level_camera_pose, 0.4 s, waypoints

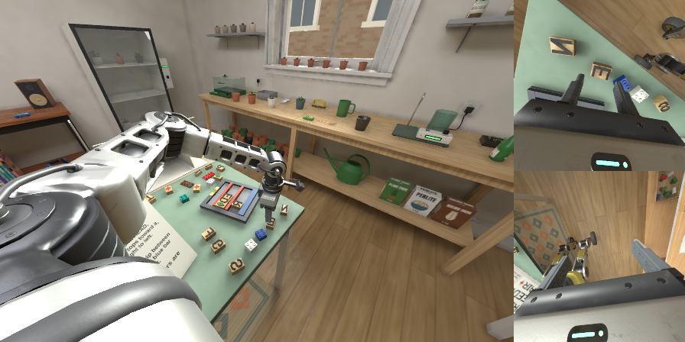R 439 133 -101, 0 100 0, 77 0 -64, 110. L 51 486 413, 0 100 0, -34 0 -94, 54. Base. Head 40 36. Camera 1374, 0 59 81, 100 0 0
R610533225500600500577500436110 L513622353500600500466500406054 B500500500 E500500

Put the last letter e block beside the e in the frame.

L514625353500600500464500407054
